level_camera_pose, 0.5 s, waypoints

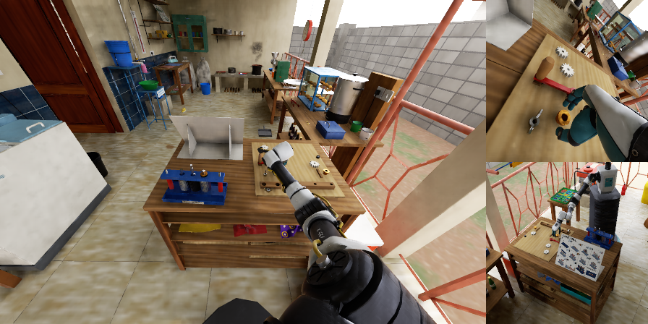R 203 591 691, 0 100 0, 26 0 97, 44, tips 15 17 124, 24 76 126, 6 77 126, -10 40 66, -22 39 60. Base. Head -40 36. Camera 1432, 2 62 79, 100 -3 0
R551648423500600500526500597044t500500500i500500500m500500500r500500500l500500500 B500500500 E500500

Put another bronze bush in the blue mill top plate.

R551648423500600501526499597031t500506500i500492500m500491500
